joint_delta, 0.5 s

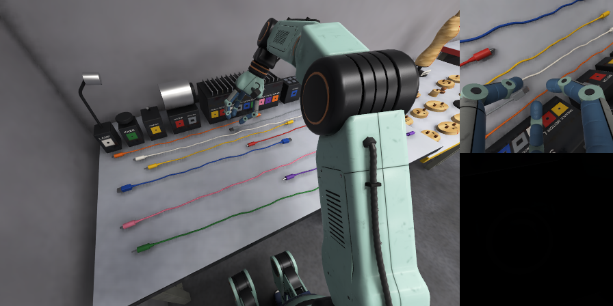R joints 15 24 63 30 90 -57, 558 -20 88, -5 48 -88, 78 56 26, 35, tips 0 -29 145, 21 12 145, -21 12 145. Torso joints 45. Base. Camera 90 181 466, 62 -24 -75, -37 -93 0

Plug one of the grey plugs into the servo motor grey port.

R529557447553502555508t500499501i505503502m495503502
